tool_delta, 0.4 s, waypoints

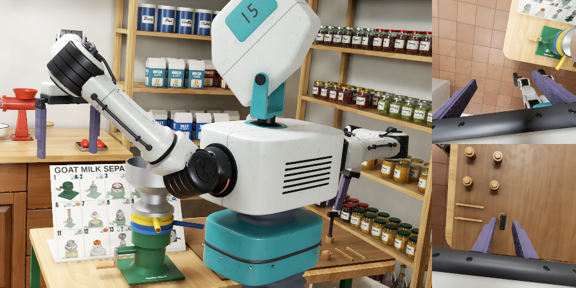R 468 580 1962, -16 98 -7, -40 0 92, 38. L -336 321 1371, 0 100 0, 73 0 69, 128. Base. Camera 1530, 2 20 98, 100 -8 0

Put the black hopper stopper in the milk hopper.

R495497531500500498500 B500500500
